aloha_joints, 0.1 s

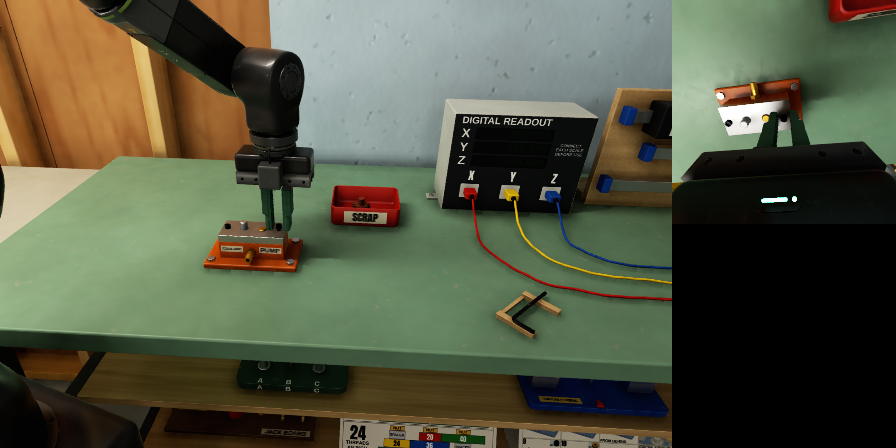R joints 12 30 94 0 55 -27, 481 -155 68, 1 0 -100, 27 -96 0, 17. Torso joints 439. Camera -69 -455 415, 82 30 -49, 35 -94 2
[0.206, 0.527, 1.645, 0.001, 0.962, -0.475, 0.15, 0.439]

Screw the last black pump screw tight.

[0.206, 0.526, 1.644, 0.001, 0.964, -0.475, 0.14, 0.439]
